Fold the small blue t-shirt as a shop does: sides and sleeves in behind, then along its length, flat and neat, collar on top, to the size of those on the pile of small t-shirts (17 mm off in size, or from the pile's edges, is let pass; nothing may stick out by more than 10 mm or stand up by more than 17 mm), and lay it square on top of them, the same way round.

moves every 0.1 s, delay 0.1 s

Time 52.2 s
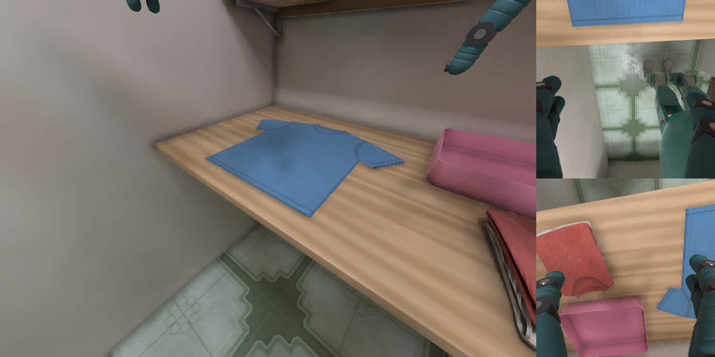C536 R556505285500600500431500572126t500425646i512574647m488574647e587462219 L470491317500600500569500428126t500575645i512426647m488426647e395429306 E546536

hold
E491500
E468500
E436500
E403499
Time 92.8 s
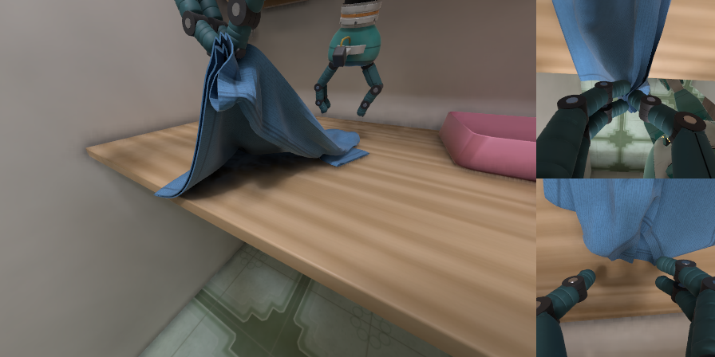C529 R545516360511596525416495555064t500459646i512539647m488540647e595464297 L492491298499600500584500445000t500511645i512497646m488497646e419447297 E497530

R500506497494499503500
R500503498497500502500
hold
R500500500500500500500
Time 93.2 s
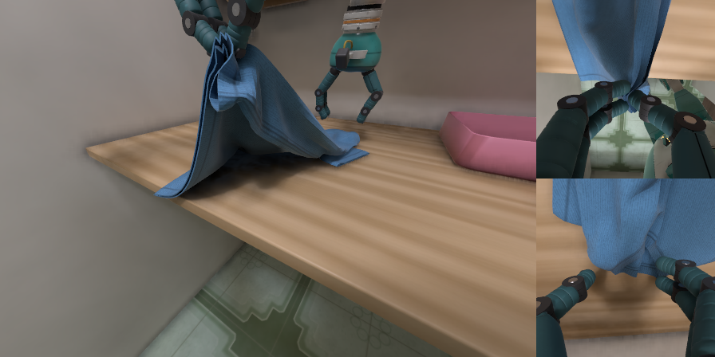C529 R544518358506598516417496555064t500459646i512539647m488540647e595466297 L492491298499600500584500445000t500511645i512497646m488497646e419447297 E497530

hold
R502501499
R507502496 L501501500
R511505493500500501500 L502502499
R511507491500500502500 L502504499
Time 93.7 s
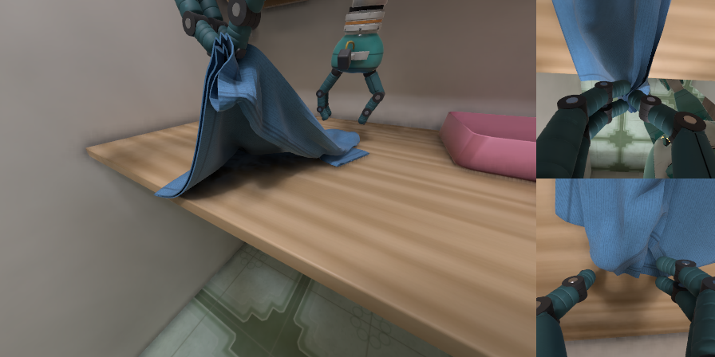C529 R546519357506598516417496555064t500459646i512539647m488540647e596466297 L492491298499600500584500445000t500511645i512497646m488497646e419447297 E497530

R510508491501500503500 L502504499
R508509493 L502503499
R506511496500500502500 L501503499
R503511498 L501503499500500499500
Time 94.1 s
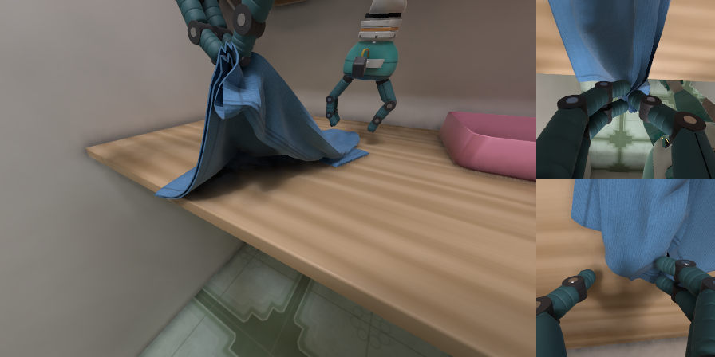C529 R550522354503598517417493555064t500459646i512539647m488540647e603467293 L493493298499600500584500445000t500511645i512497646m488497646e420448297 E497530

R501512500 L501503499
R501513500 L501503500
R501512499 L502503500
R500510499 L502503500
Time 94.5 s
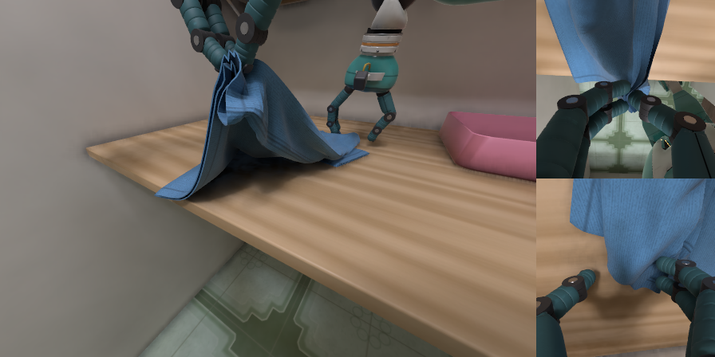C529 R551528353502599517417492555064t500459646i512539647m488540647e604470292 L493494298500600500584500445000t500511645i512497646m488497646e419449297 E497530

R499507499 L501502499
hold
hold
hold
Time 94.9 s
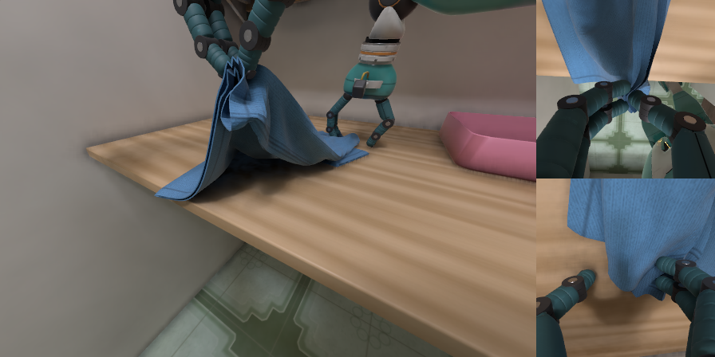C529 R551530353502598517417492555064t500459645i512539647m488540647e604471292 L494495297500600500584500445000t500511645i512497646m488497646e420450297 E497530

hold
R500498499
R501493499
R503490499500500500500
R505492497
